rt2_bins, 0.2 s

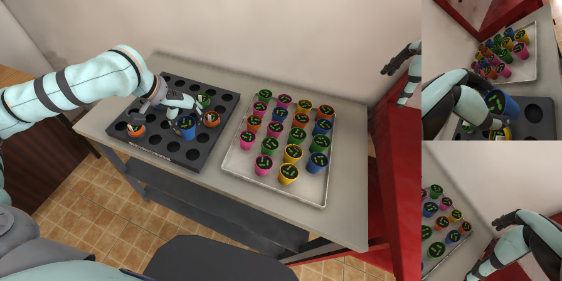R 505 -243 288, 0 0 -100, 100 0 0, 81, tips 13 -10 103, 18 89 104, 3 89 105. L 410 176 158, 0 -1 -100, -58 82 -1, 43, tips 13 -11 104, 18 -67 105, 3 -67 105. Base. Head 15 50. Camera 106 21 550, 56 17 -81, 26 -97 -2

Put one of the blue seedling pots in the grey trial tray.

0 128 128 128 128 128 128 0 128 128 128 128 128 128 128 128 128 128 150 120 128 128 128 164 127 127 128 128 128 128 128 128 128 128 128 128 128 128
